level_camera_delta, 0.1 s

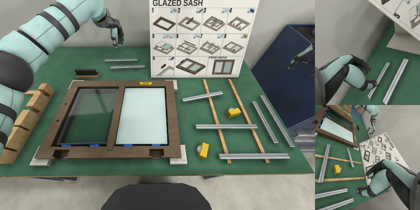R 397 231 268, 0 100 0, -72 0 69, 25, tips 13 13 104, 13 65 106, 5 37 62. L -172 313 541, -4 100 -4, -24 -5 -97, 30, tips 13 -18 105, 18 -60 105, 3 -61 105. Base. Camera 431, 0 83 56, 100 0 0

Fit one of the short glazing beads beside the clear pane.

R500500500500500500501t500500500i500501500m500500500 L485518523504483497501t500500500i500499500 B500500500
